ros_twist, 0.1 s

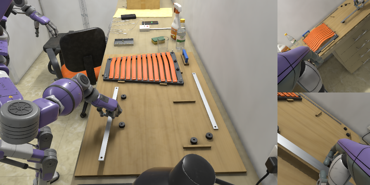R 451 -324 815, 0 0 -100, 89 -46 0, 7, tips 18 31 107, 18 61 108, 6 45 64, -10 42 57. L 304 356 986, 0 0 -100, -82 57 0, 96, tips 15 12 123, 21 -106 124, 4 -106 125, -13 -107 122. Base. Camera 275 -1008 1479, 33 72 -61, 90 -44 -3

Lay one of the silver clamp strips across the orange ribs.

right_twist: {linear: {x: 0.004, y: 0.022, z: 0.120}, angular: {x: -0.03, y: 0.01, z: 0.17}}
right_gripper: {position: 0.000}
right_thumb: {thumb_x: 0.000, thumb_y: 0.000, thumb_z: 0.000}
right_index: {index_x: 0.000, index_y: 0.000, index_z: 0.000}
right_middle: {middle_x: 0.000, middle_y: 0.003, middle_z: -0.009}
right_ring: {ring_x: 0.000, ring_y: 0.000, ring_z: 0.000}
left_twist: {linear: {x: 0.000, y: 0.000, z: 0.000}, angular: {x: 0.00, y: 0.00, z: 0.00}}
left_gripper: {position: 0.096}
left_thumb: {thumb_x: 0.000, thumb_y: 0.000, thumb_z: 0.000}
left_index: {index_x: 0.000, index_y: 0.000, index_z: 0.000}
left_middle: {middle_x: 0.000, middle_y: 0.000, middle_z: 0.000}
left_ring: {ring_x: 0.000, ring_y: 0.000, ring_z: 0.000}
cmd_vel: {linear: {x: 0.000, y: 0.000}, angular: {z: 0.00}}
